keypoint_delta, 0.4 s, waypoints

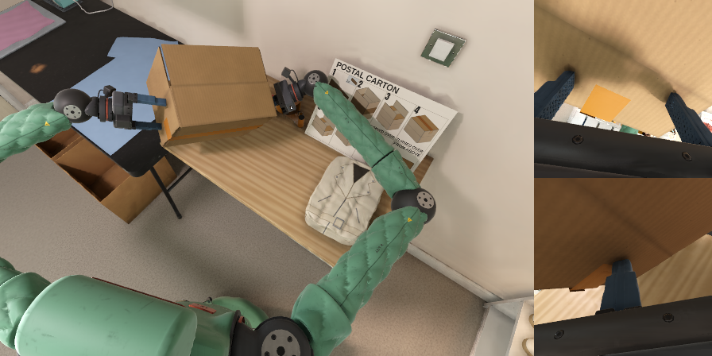R -43 745 708, -92 34 -17, -19 0 98, 0. L -331 619 564, 88 42 21, 44 -90 -3, 109. Camera 1703, -2 87 49, 100 2 0

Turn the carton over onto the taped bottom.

R496510490503514515506514515 L505567482503516446503480542
